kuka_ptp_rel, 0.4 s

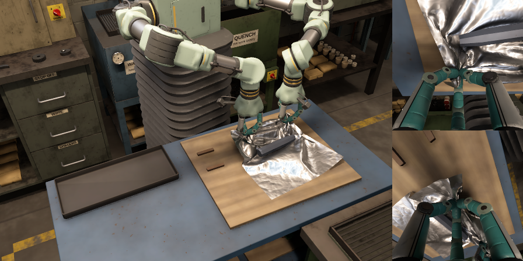R joints 102 13 -119 94 -100 75 125, 493 -39 69, 0 0 -100, -33 94 0, 0, tips 0 -10 144, 7 2 145, -7 1 144. L joints 88 27 -98 94 -122 98 -34, 521 119 67, 0 0 -100, 33 -94 0, 1, tips 0 11 144, 7 -2 144, -7 -2 145. Torso joints 380. Camera 1253 -711 921, -65 40 -64, 55 83 -4

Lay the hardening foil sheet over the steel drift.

R: PTP_REL {A1 1.04, A2 -0.16, A3 0.39, A4 -5.08, A5 2.48, A6 2.33, A7 -6.44}
R: GRIP(23.3)
L: PTP_REL {A1 1.57, A2 -2.19, A3 0.04, A4 -5.03, A5 1.69, A6 0.94, A7 -3.49}
L: GRIP(22.3)
